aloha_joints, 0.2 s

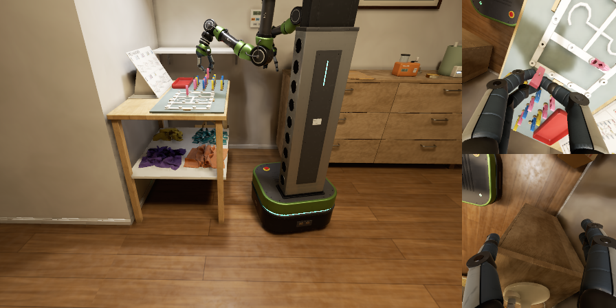R joints -23 55 21 -1 -116 4, 617 0 868, 2 -6 -100, 94 35 0, 126, tips 0 -75 146, 12 74 147, -12 74 147. L joints 50 -4 122 -25 -97 -136, 284 517 919, 2 -14 -99, -22 97 -14, 0, tips 0 8 144, 12 -13 147, -12 -4 145. Torso joints 657. Base. Camera -1268 636 1188, 87 -15 -48, -17 -99 0
[0.881, -0.062, 2.125, -0.442, -1.694, -2.370, 0.00, 0.000, 0.008, 0.144, 0.012, -0.013, 0.147, -0.012, -0.004, 0.145, -0.409, 0.953, 0.369, -0.017, -2.022, 0.075, 1.00, 0.000, -0.075, 0.146, 0.012, 0.074, 0.147, -0.012, 0.074, 0.147, 0.657, 0.000, 0.000, 0.000]

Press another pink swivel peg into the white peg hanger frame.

[1.093, -0.090, 2.154, -0.361, -1.623, -2.544, 0.00, 0.000, -0.013, 0.133, 0.012, 0.011, 0.135, -0.012, 0.008, 0.139, -0.409, 0.954, 0.367, -0.018, -2.021, 0.075, 1.00, 0.000, -0.075, 0.146, 0.012, 0.074, 0.147, -0.012, 0.074, 0.147, 0.657, 0.000, 0.000, 0.000]
